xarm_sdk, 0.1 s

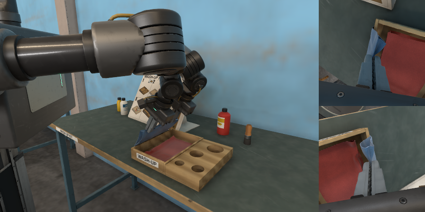R 423 111 121, -36 35 -86, -63 59 50, 3. L 520 213 120, -37 34 -87, 63 -59 -50, 2. Base. Camera 437 -580 401, 3 96 -27, 100 -4 -2
right.set_servo_cartesian([422.7, 111.0, 121.2, 149.8, 0.3, -133.2])
right.set_gripper_position(20)
left.set_servo_cartesian([519.7, 212.8, 120.2, -150.0, 0.2, 46.8])
left.set_gripper_position(19)
base.move(0.0, 0.0, 0.0)

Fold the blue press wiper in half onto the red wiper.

right.set_servo_cartesian([434.2, 98.9, 108.3, 151.9, 0.2, -133.2])
right.set_gripper_position(23)
left.set_servo_cartesian([532.1, 202.5, 107.3, -152.2, -0.3, 46.8])
left.set_gripper_position(20)
